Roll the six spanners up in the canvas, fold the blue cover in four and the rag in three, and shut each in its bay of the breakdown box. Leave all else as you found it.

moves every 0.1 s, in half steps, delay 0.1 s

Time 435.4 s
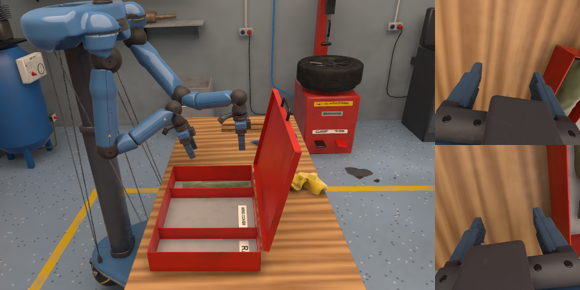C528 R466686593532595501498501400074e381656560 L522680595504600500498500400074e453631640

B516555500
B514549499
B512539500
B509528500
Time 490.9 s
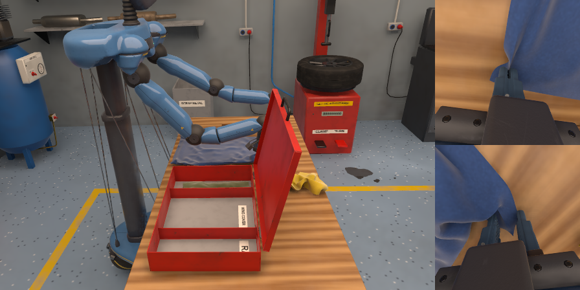C528 R547710591501600501569500427028e468664593 L569711668501600501401501510002e492637685

hold
hold
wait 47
R500504500498500501492
hold
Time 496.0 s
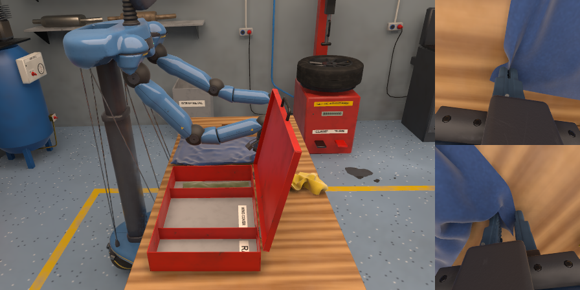C528 R547710591501600501569500428023e468664593 L569711668501600501401501510002e492637685

hold
hold
hold
hold
R500504497500500500494
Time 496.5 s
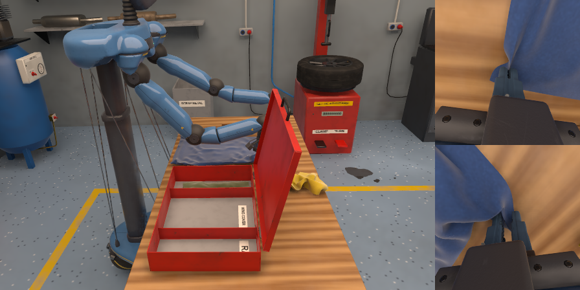C528 R547710591501600500569500428015e468664593 L569711668501600501401501510002e492637685

hold
R500504500501500502497
hold
R500504500500500500506
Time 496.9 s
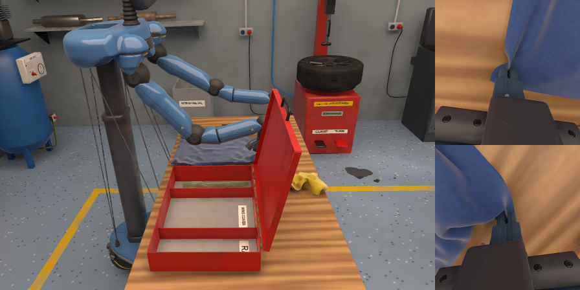C528 R547710591500600501569500428003e468663593 L569711668501600501401501510002e492637685

hold
hold
hold
R500504500498500501495
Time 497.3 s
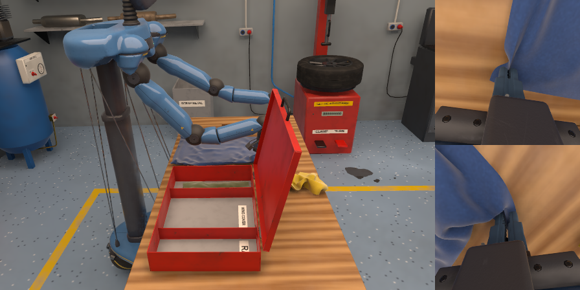C528 R547710591501600501569500428008e468664593 L569711668501600501401501510002e492637685

hold
hold
hold
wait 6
R502496499499494498500 L498498504499500498500
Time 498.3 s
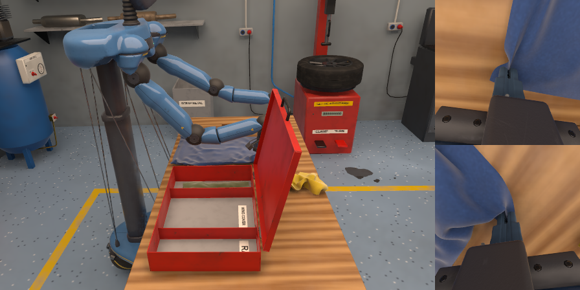C528 R547710591501600500569500428003e468664593 L569711668501600501401501510002e492637685

R504484499499486496500 L498484507499498496500
R507474502498480494500 L497470510499498493500
R509466505495476491500 L493462511499498493500
R509462508494472489500 L487458515500498490500
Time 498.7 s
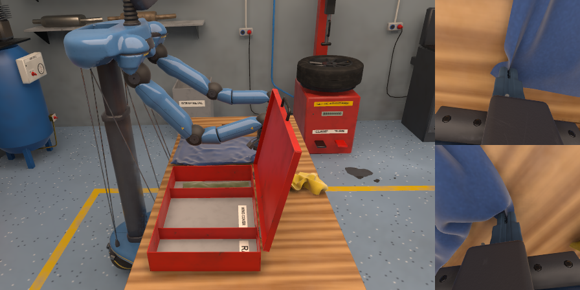C528 R548707591503600500576497435003e467664593 L569707669504600501401504510002e488644686

R507462509494470489500 L486454521499496488500
R507462512494470489500 L484456522499496488500
R508460514494468489500 L482458522500496490500
R509458515494468489500 L478462524500496490500
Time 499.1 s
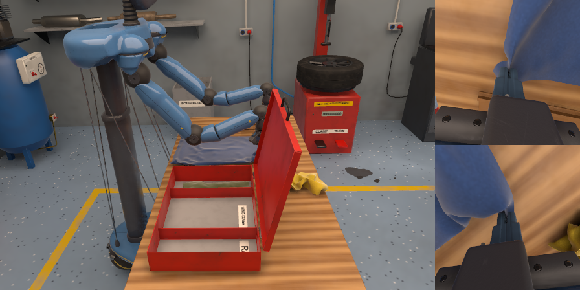C528 R550697594513599497589487456003e466665595 L565696674514599500401514507002e480655690

R511458514496470488500 L477464523499498488500
R509458515496468488500 L476464524499498488500
R509458515495468491500 L478462527500496490500
R507462515495474491500 L480466523500496490500
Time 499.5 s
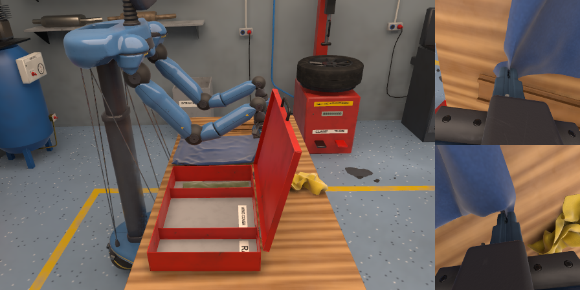C528 R552689596522598498595478477002e466665596 L561689679522598500403522505002e475660692

R504468512497478492500 L484474518501498492500
R502476509498482494500 L485482514501500494500
R502482506499486496500 L487484510499500496500
R501490504 L492492506
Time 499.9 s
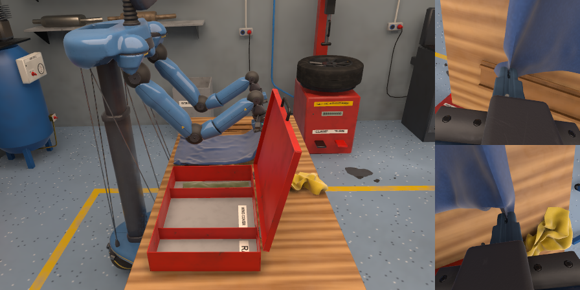C528 R553682599528596499596472495002e467664597 L557682683528596500404528503002e471664694

R501496502499498498500 L497498502500498500500
R500500500
hold
hold
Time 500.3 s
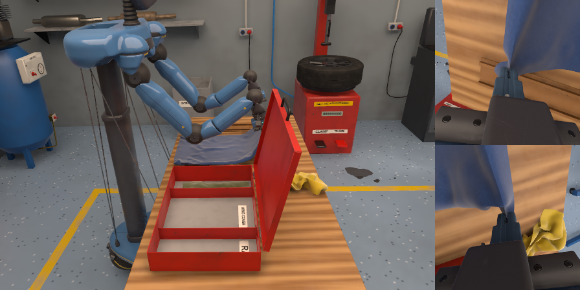C528 R553681600529596500596471498002e467664597 L556681684529596500404529502002e470664694

hold
L502498499
L503498500
hold
L500500500
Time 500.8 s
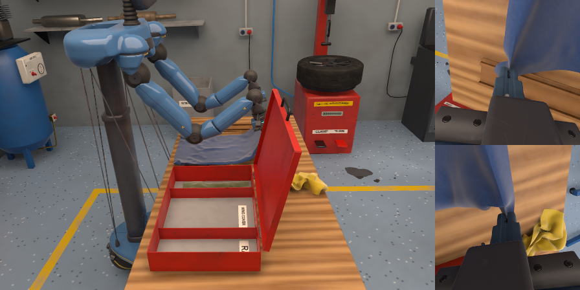C528 R553681600529596500596471498002e467664597 L557681684529596500404529502002e471664694

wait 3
B497500500
B486500500
B471499500
B457499501
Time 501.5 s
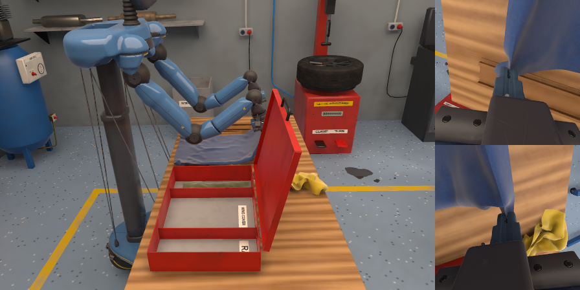C528 R552681600528596500596472498002e464664597 L555682684529596500404529502002e468664694

B448499501
B445499501
B447499501
B454499501
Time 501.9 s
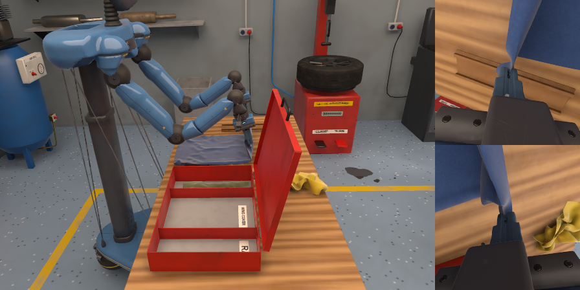C528 R529680601529596500596471498002e443664598 L532681685529596500404529502002e446664695

B465499500
B479500500
hold
hold
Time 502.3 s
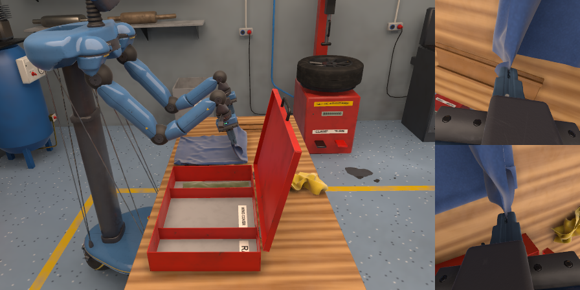C528 R512680601529596500596471498002e426664598 L515681685530596500404530502002e430664695

hold
hold
hold
hold
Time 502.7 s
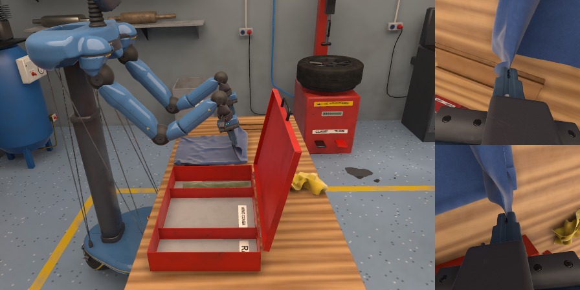C528 R514681601529596500596471499002e427664598 L517682685529596500404529502002e430664695

hold
hold
hold
hold
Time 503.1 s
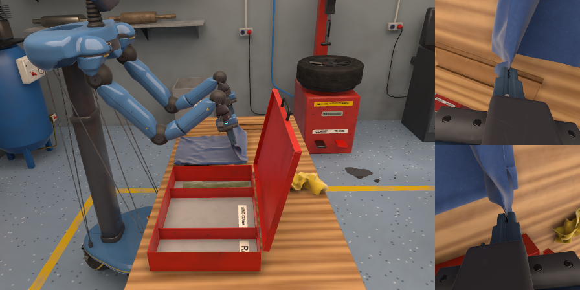C528 R513680601529596500596471498002e427664598 L516681685529596500404529502002e430664695

hold
hold
R497492500e500494500 L497492500e500494500
R500482500e500484500 L500482500e500484500
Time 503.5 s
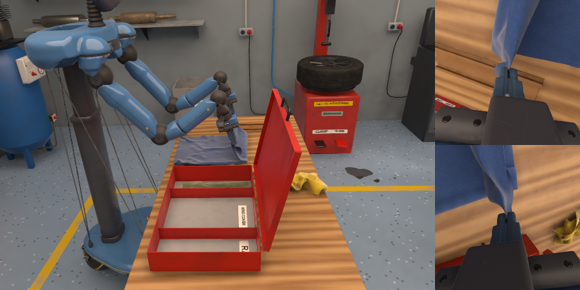C528 R513680601529596500596471498002e427664598 L516681685529596500404529502002e430663695

R500472500e500472500 L500472500e500472500
R500464500e500464500 L500462500e500464500
R500454500e503458500 L500454500e503458500
R498448501e504456499 L498448501e504456499
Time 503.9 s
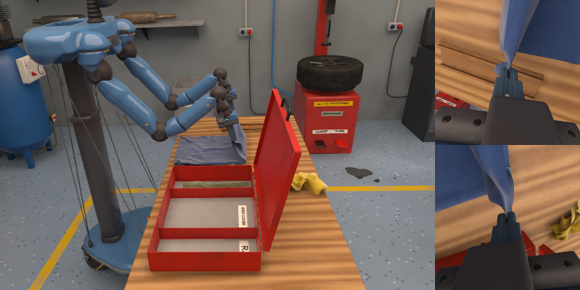C528 R513675601529596500596471498002e427659598 L516675685529596500404529502002e430658695

R498454501e503458500 L498454501e502458499
R500460500e500460500 L500460500e500460500
R500460500e500460500 L500462500e500460500
R499458498e500460500 L500460500e500460500
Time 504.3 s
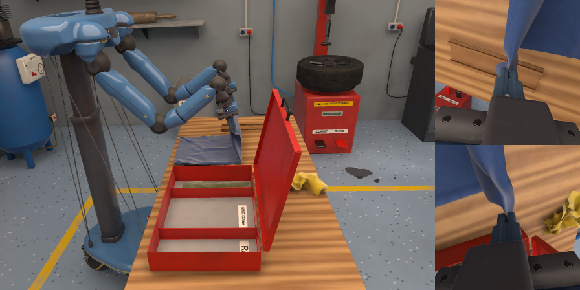C528 R513664601529596500596471498002e427649598 L516665685529596500404529502002e431649695

R499458498e500460500 L499458498e500460500
R500462500e500460500 L499460498e500460500
R498462501e498460501 L498460501e500460500
R498460501e498460501 L498460501e500460500
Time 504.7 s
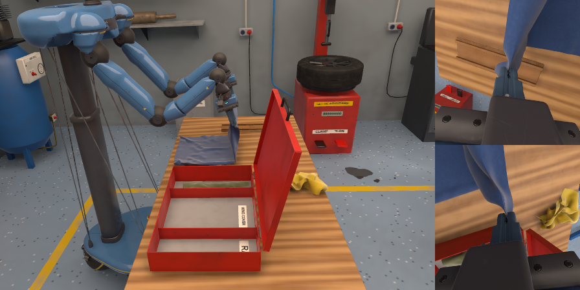C528 R513654601529596500596471498002e427638598 L516655685529596500404529502002e431637695

R500460500e500460500 L500460500e500460500
R500458500e500460500 L500458500e500460500
R500458500e500460500 L500458500e500460500
R499460498e500460500 L500460500e500460500
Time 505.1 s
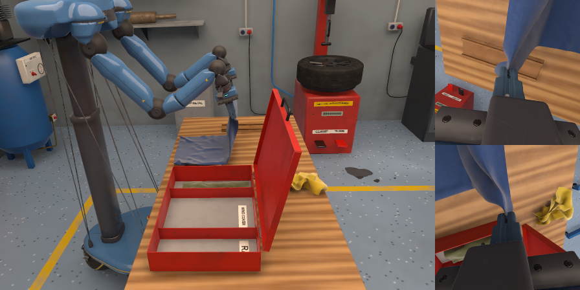C528 R513645601529596500596471499002e427629598 L516646685529596500404529502002e431628695

R497460500e500460500 L498460501e500460500
R498460501e500460500 L498460501e498460501
R500466500e497462500 L500466500e497462500
R500478500e494470499 L500478500e496470501
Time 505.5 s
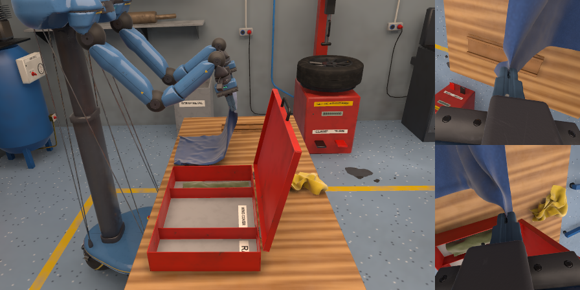C528 R513637601529596500596471498002e427622598 L516638685529596500404529502002e431622695

R500490500e497484500 L499490498e496484501
hold
L500498500
hold
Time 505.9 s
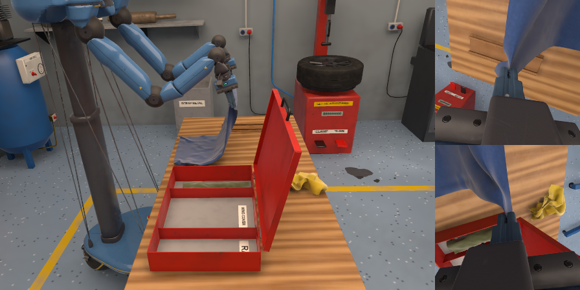C528 R513635601529596500596471498002e427618598 L516635685529596500404529502002e430618695

hold
hold
hold
hold
R503478500499500493500 L503478500499500493500
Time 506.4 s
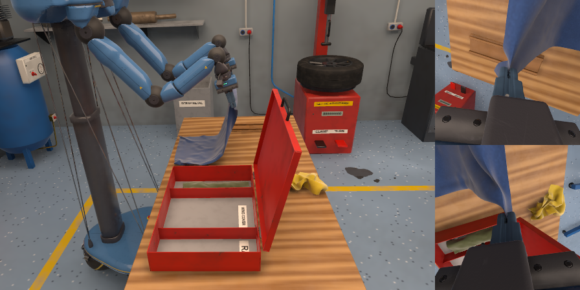C528 R513634601529596500596471499002e427618598 L516635685529596500404529502002e430617695

R509456498499500486500 L507456499499502486500
R513442500501500482500 L510440500500502480500
R516432501501500479500 L511432501498500478500
R516424498499500476500 L511424501500500477500
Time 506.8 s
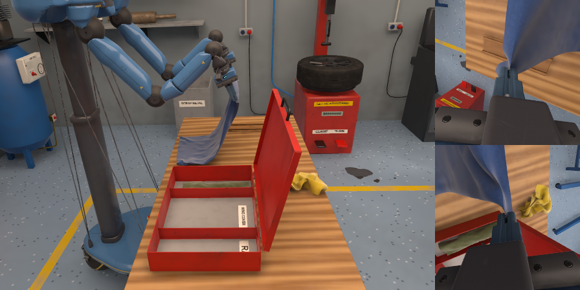C528 R516622601541591500591459498002e428617598 L519623685542591499409542502002e430617695

R518418496498500474500 L512418503499500476500
R519416498499500476500 L514414499499500476500
R518416496500502477500 L516414498500500477500
R518418496500502477500 L516416498500500477500
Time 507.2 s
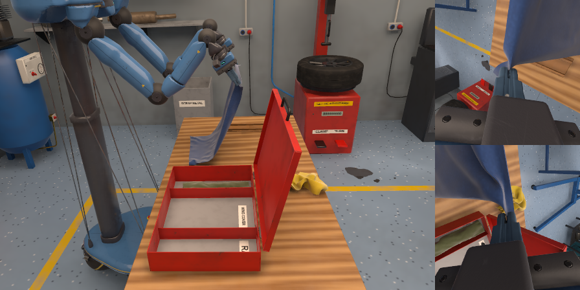C528 R519606601556583499583444499003e430615598 L521606685556583499417556502002e433615694

R519418498498500478500 L517418499498500478500
R517418499498500478500 L516418501498500478500
R516418501498500478500 L514418502498500478500
R514418502498500478500 L512420499500500480500
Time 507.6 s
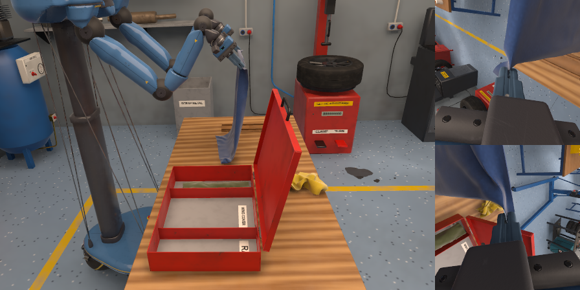C528 R523588600569572499572431499003e435611599 L525588685569572498428569502002e437611693

R512420503500500480500 L512422499501498482500
R511428501499500483500 L512432499499500483500
R508440501500500487500 L510444500499500486500
R506454501500500490500 L510456500500500490500
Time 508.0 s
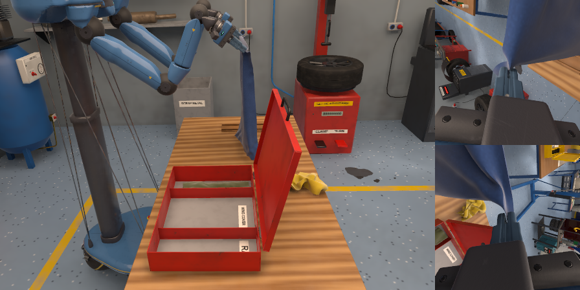C528 R526570601579562498562421499003e441604600 L528571685579561498439579501002e443604692

R506466501499500493500 L508468497499500493500
R503480500499500496500 L503482498
hold
hold
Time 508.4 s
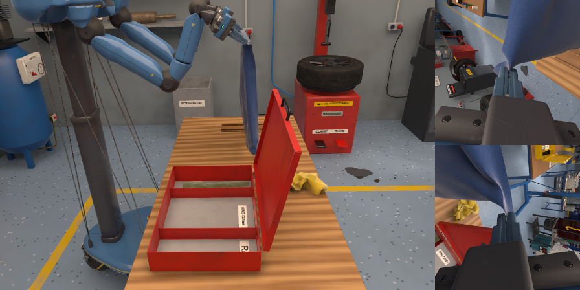C528 R527565601581559498559419499003e443602600 L529566684581559498441581501002e445602692

hold
hold
hold
R497500500 L497498500
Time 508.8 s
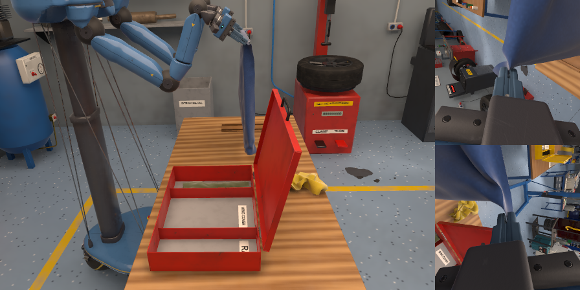C528 R527565601581559498559419499003e443602600 L529566684581559498441581501002e445602692

hold
hold
hold
hold
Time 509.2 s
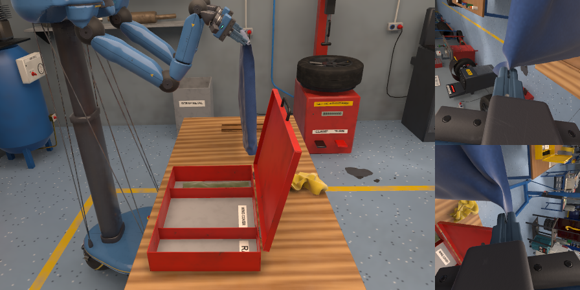C528 R527565601581559498559419499003e443602600 L529566684581559498441581501002e445602692

hold
hold
hold
hold
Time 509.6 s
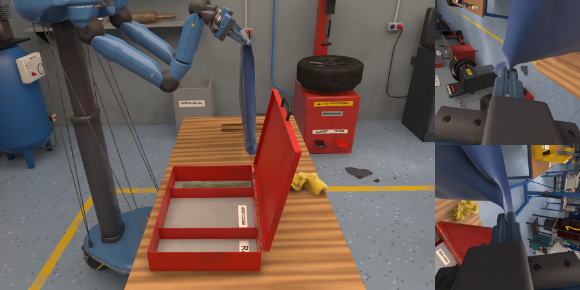C528 R527565601581559498559419499003e443602600 L529566684581559498441581501002e445602692

hold
hold
hold
hold
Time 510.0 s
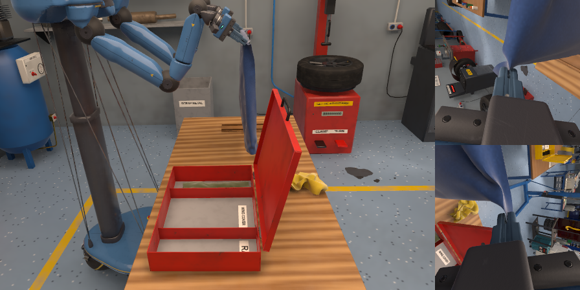C528 R527565601581559498559419499003e443602600 L529566684581559498441581501002e445602692

hold
hold
hold
hold
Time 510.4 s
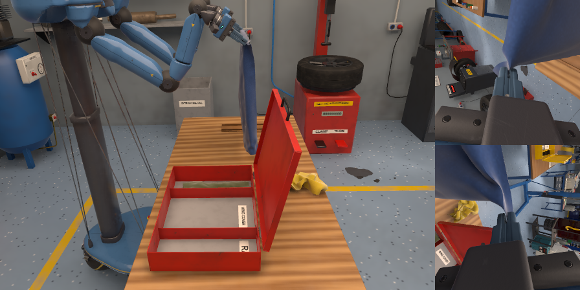C528 R527565601581559498559419499003e443602600 L529566684581559498441581501002e445602692

hold
hold
hold
hold
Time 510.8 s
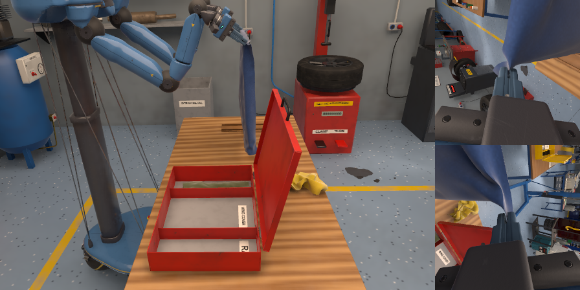C528 R527565601581559498559419499003e443602600 L529566684581559498441581501002e445602692

hold
hold
hold
hold
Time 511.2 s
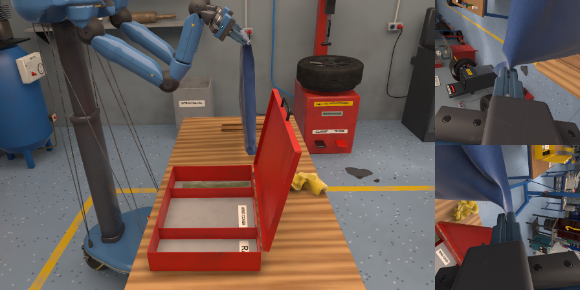C528 R527565601581559498559419499003e443602600 L529566684581559498441581501002e445602692

hold
hold
hold
hold
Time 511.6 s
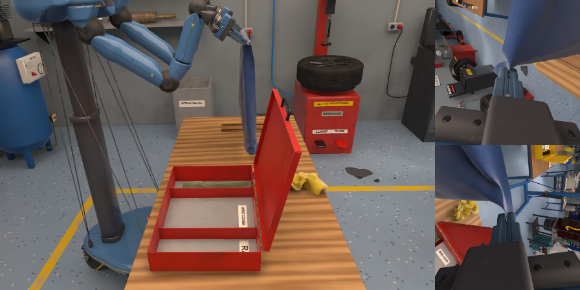C528 R527565601581559498559419499003e443602600 L529566684581559498441581501002e445602692

hold
hold
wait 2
R507500499494496499500 L506500501
R514500499487490500500 L516500501
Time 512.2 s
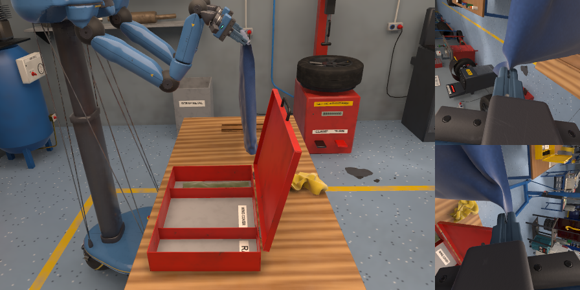C528 R527565601581559498559419499003e443602600 L529566684581559498441581501002e445602692

R520500500483486501500 L524500502
R523502500478484502500 L527500502
R527502499476484501500 L527502502
R529500498474482500500 L530500502
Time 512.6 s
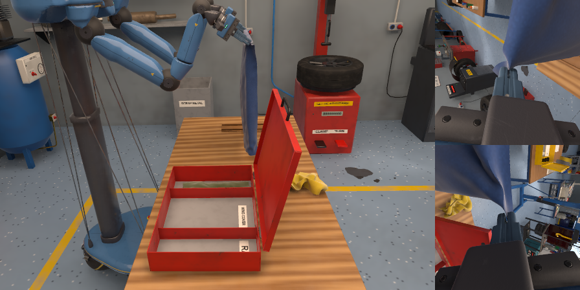C528 R531566601580559499559421516003e444600600 L534567685581559498441581501002e446601692

R527500499474480500500 L531498501
R524500499474480500500 L532496498
R524500499474482500500 L529500498
R526498498474482500500 L527500499
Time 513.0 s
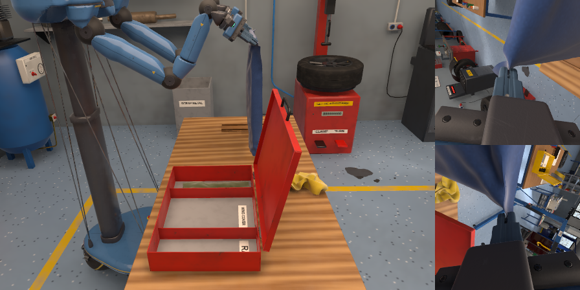C528 R538566600581559498554427542003e446597599 L542567685581559498441581501002e449597693

R524498499477484500500 L526500500
R520500500480486500500 L521500501
R514500499484488499500 L517498502
R512500499490492500500 L513496500
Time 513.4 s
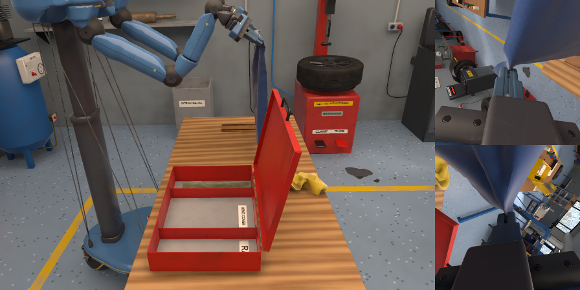C528 R544566600581559498548436560003e447595599 L548567685581559498441581501002e451594693

R504500499493496501500 L506498501
hold
hold
hold
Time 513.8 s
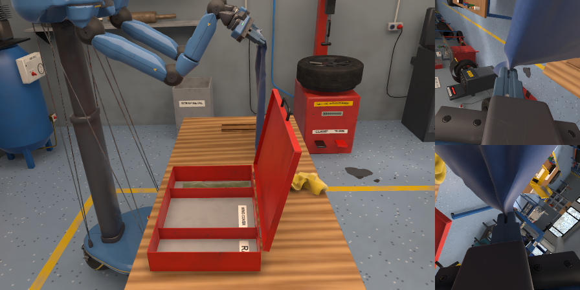C528 R545567600581559498547439564003e448595599 L549567685581559498441581501002e451594693

R500498500
hold
hold
hold
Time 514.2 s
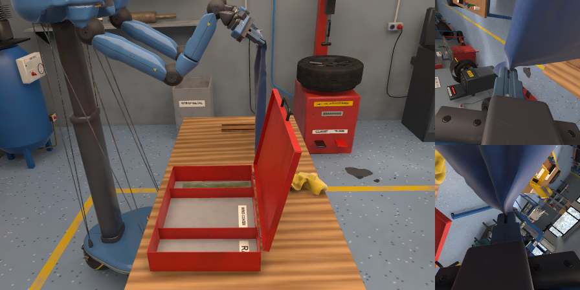C528 R545567600581559498547439564003e448595599 L549567685581559498441581501002e451594693

hold
hold
L500498500
hold
